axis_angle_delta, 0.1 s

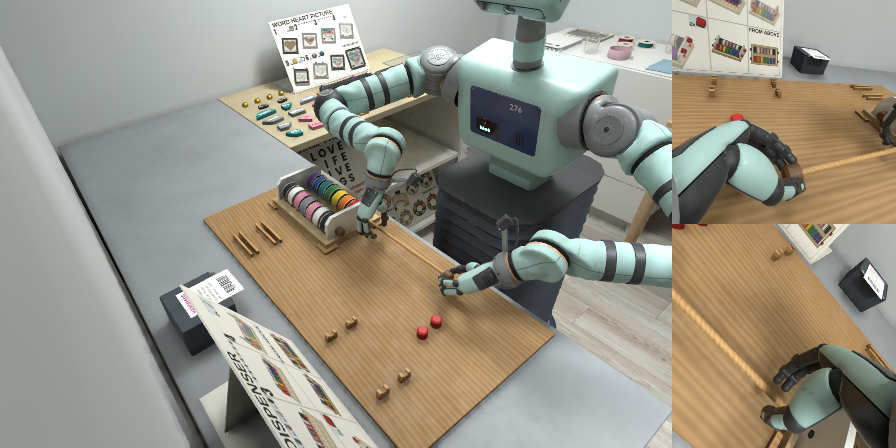R 451 -64 48, -34 0 -94, 94 -1 -34, 26, tips 13 20 104, 20 59 105, 6 60 105. L 450 156 55, -16 -79 -59, -97 1 26, 15, tips 13 -24 104, 20 -51 105, 6 -53 105. Base. Camera 985 545 704, -44 -65 -62, -80 60 -6

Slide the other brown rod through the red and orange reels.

right position: -0.7 -0.1 -1.4; gripper: 1.9; thumb: 0.0 0.3 0.0; index: 0.0 -0.5 0.0; middle: 0.0 -0.5 0.0
left position: 0.0 0.0 0.0; rotation: 0.19 -0.75 0.64 0.1; gripper: 0.1; thumb: 0.1 -1.5 -0.5; index: -0.1 0.7 -0.2; middle: 0.0 0.8 -0.3
base: 0.0 0.0 0.0
